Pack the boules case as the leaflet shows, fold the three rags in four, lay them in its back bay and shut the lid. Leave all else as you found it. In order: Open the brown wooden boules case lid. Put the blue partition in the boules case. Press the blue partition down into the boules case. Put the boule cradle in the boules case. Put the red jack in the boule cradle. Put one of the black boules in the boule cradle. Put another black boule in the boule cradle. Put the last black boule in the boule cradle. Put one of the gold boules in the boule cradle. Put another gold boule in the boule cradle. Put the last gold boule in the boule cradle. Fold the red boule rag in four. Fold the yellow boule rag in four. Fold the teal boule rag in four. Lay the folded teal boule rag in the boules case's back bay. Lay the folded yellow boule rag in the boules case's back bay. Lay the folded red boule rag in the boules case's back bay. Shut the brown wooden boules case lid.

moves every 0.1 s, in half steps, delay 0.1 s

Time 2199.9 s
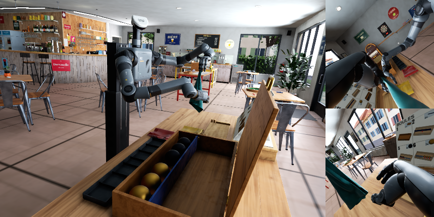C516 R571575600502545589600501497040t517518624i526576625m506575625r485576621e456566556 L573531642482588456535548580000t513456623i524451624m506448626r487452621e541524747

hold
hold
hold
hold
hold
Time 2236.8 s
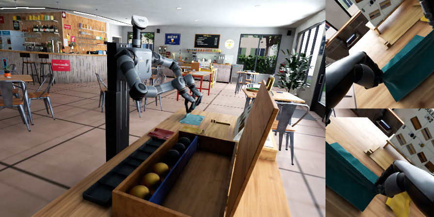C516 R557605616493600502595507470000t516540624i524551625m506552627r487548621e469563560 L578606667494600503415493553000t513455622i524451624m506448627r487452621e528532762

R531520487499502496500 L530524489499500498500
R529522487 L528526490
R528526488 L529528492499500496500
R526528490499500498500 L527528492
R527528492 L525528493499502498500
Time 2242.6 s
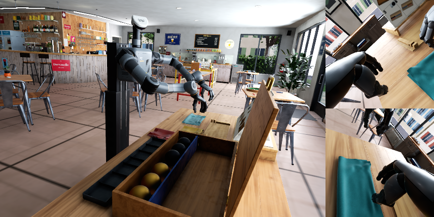C516 R578608636501600499589499546039t517519623i526574624m506574624r485575621e487554567 L601594684506600498414506550041t517482624i526424625m506424625r485424621e524520767

R509500542502468499500i500502500m500502500r500501500 L505476532499498496500t500502500i500498500r500498500
R506504540500468500500t500499500 L505478532499498496500
R504506539500468500500t500499500r500502500 L505480530499498496500t500502500m500499499
R504510539500470500500r500501500 L504482528499498496500i500499500
R504512541500474500500t500499500i500501500m500501500r500501500 L503484525499500496500t500502500i500499500m500498500r500499500
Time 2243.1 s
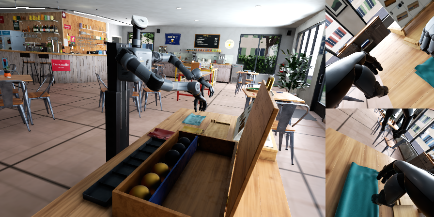C516 R579610647501600499571499570042t516518623i526576624m506576624r485577621e494550573 L603588692510599496413510549045t517484624i526422625m506422624r485422621e519513770

R504514541502474499500e524488532 L502486523499500496500t500501500i500499500
R505516537500474500500t500498500r500501500 L501486525t500501500i500499500r500498500
R506516534500474500500 L503486525497498499500i500499500r500499500
R505516532500476500500i500501500m500501500 L504486524497498497500t500501500i500499500m500499500r500499500
R506514528500480500500 L503486520i500499500
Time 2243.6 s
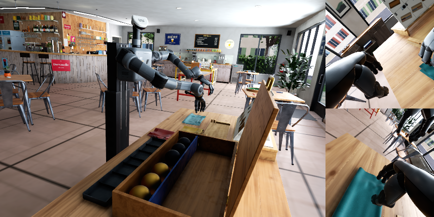C516 R581614658501600500552499585045t516516623i526577624m506577624r485578621e500548583 L603585698512599494413514548048t517485624i526421625m506421625r485421621e516508772

R503512525500484500500 L501490515499500498500
R500508517500488500500 L501492508
R500504511500492500500 L502496506
L501496502
R499500503502498499500
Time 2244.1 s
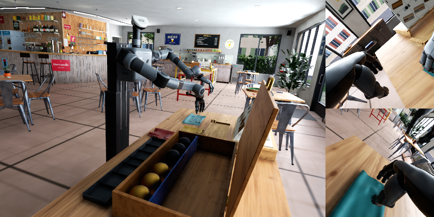C516 R581616662501600500543499590046t516516623i526578624m506578624r485578621e502548589 L604583701513599494413514548049t517486624i527421625m506420625r484420621e514506772

hold
R500500500500500500500 L500500500
hold
hold
R500504500
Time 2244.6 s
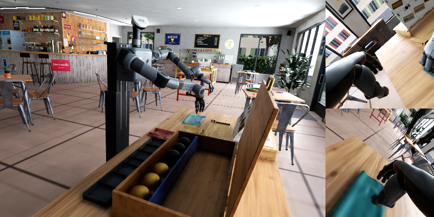C516 R581616662501600500543499590046t516516623i526578624m506578624r485578621e502548589 L604583701513599494413514548049t517486624i527421625m506420625r484420621e514506772

R500508500
R499516503
R499522503
R499526504
R499526504
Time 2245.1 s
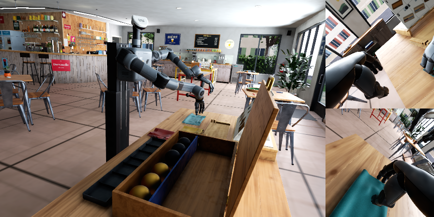C516 R581621663501600500543499590046t516516623i526578624m506578624r485578621e502550592 L604583701513599494413514548049t517486624i527421625m506420625r484420621e514506772

R499522503
R500518500
R500512500
R499508498
hold
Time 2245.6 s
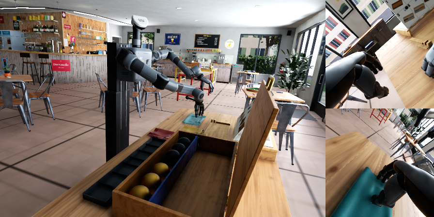C516 R581625663502600501543499590046t516516623i526578624m506578624r485578621e501551594 L604583701513599494413514548049t517486624i527421625m506420625r484420621e514506772

hold
R499506496t501502500i500498500m500498500r500498500
R498506494t501510499i500496500r500495500
Rt502523496i499488499m500494499
R497506492t503534490i499481496m500490498r500496500
R499504492t503531489i498480495m500488498r500496500
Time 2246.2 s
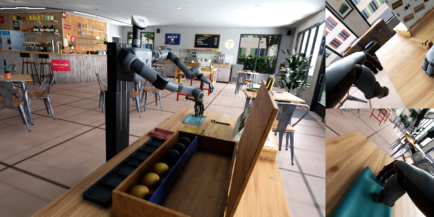C516 R581625663502600501543498590025t518531621i526570624m506574623r485573621e501552593 L604583701513599494413514548049t517486624i527421625m506420625r484420621e514506772

R499502492t502520492i499485496m500489498r501493500
R498500494t501506499i499492499r501493500
R495500493t500502501i499493499m500496501r501493500
R495502493t500499502i500495499m500498501r501494500
R498504494t499497502i500496499r500495500
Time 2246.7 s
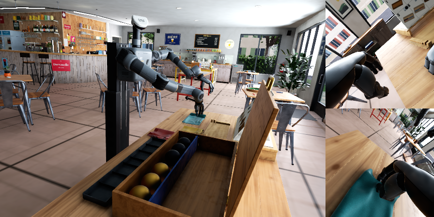C516 R580625661502600501543499590000t519546618i525561623m506563623r486564621e500552591 L604583701513599494413514548049t517486624i527421625m506420625r484420621e514506772

R498504494t499495503i500497500r500496500
R498504494t500497502i500497500
R499504492t500502500i500496499m500498500r500498500
R499504492t501507498i500494499m500497500r500498500
R497504492t502515494i499490497m500494499
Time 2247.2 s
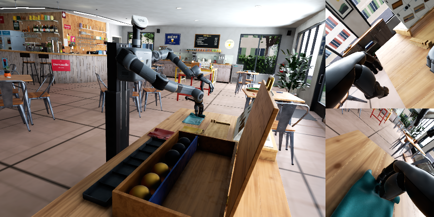C516 R580625660502600501543499590000t518543620i525558623m506561623r486558621e500552590 L604583701513599494413514548049t517486624i527421625m506420625r484420621e514506772

R495504493t503519491i499487495m500493498r500498500
R495504493t503523488i499484493m500492497r500498500
R495504493t504524487i499483493m500492497
Rt504525487i499482493m500492497r500498500
R498504494
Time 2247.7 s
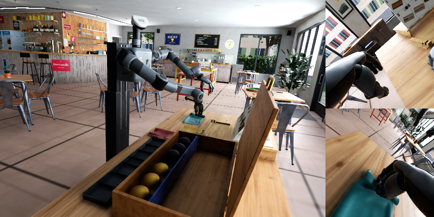C516 R579625659502600501543499590000t518544620i525558623m506558623r487556621e499552589 L604583701513599494413514548049t517486624i527421625m506420625r484420621e514506772

R498504494t504526486i498481492m500491496
Rr500499500
Ri498480492
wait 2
Rt504527485m500490496r500499500
R499504498
R499500498
R499492496i498480491
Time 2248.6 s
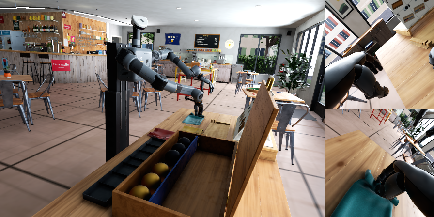C516 R579625658502600501543499590000t517544621i524558624m506558624r487553621e499552588 L604583701513599494413514548049t517486624i527421625m506420625r484420621e514506772

R499484496m500490496r500499499e503488486
R500476494502500499500
R498474490506498498500
R497476486508498497500
R496480484507498495500
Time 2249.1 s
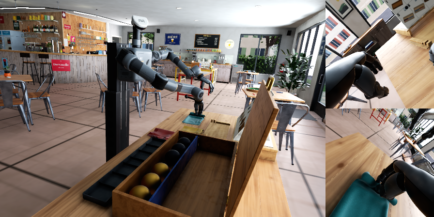C516 R579620656502600503542496590000t517544621i524558624m506557624r487552620e499550583 L604583701513599494413514548049t517486624i527421625m506420625r484420621e514506772

R495482487506498498500
R495484491506500498500
R497488492504500499500
R498492494
R499494496502500499500
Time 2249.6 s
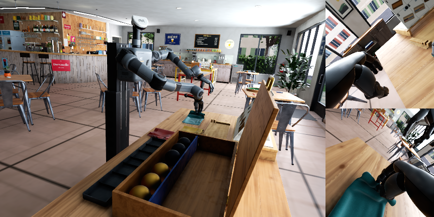C516 R578616654505600507542491591000t517544621i524558624m506557624r487552620e497550578 L604583701513599494413514548049t517486624i527421625m506420625r484420621e514506772

hold
hold
hold
hold
hold
hold
hold
hold
R500500500
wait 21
R498496494502500499500
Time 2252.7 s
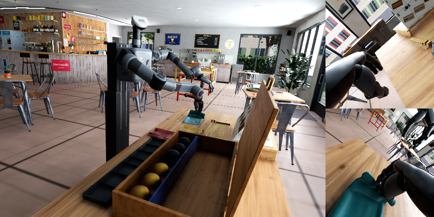C516 R578615653505600508542490590000t517544621i524558624m506557624r487552620e496550578 L604583701513599494413514548049t517486624i527421625m506420625r484420621e514506772

R496492489504500499500
R491486482506500498500
R489480476508500497500
R487480471509500497500
R487480469509500497500
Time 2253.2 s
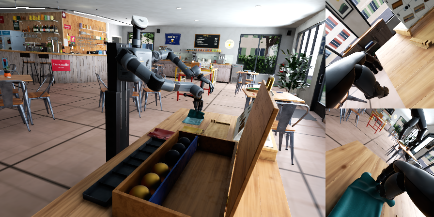C516 R576611648508599514541484590000t517544621i524558624m506557624r487552620e492551571 L604583701513599494413514548049t517486624i527421625m506420625r484420621e514506772

R487486469508500497500
R488492468508500497500
R487496464508498497500
R485498465508498497500
R485502465506500498500
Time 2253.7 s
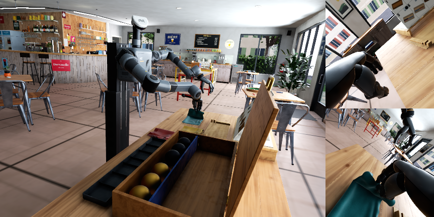C516 R572609640511597521540477589000t517544621i524558624m506557624r487552620e485552563 L604583701513599494413514548049t517486624i527421625m506420625r484420621e514506772

R486506467e480498480
R487510469503500501500e483496483
R490514472
R493514475
R493512479
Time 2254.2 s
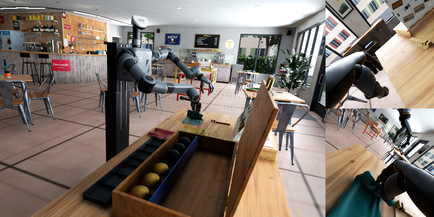C516 R569611632511597523540475588000t517544621i524558624m506557624r487552620e480552559 L604583701513599494413514548049t517486624i527421625m506420625r484420621e514506772

R494508483
R496504489
hold
R500502500
hold
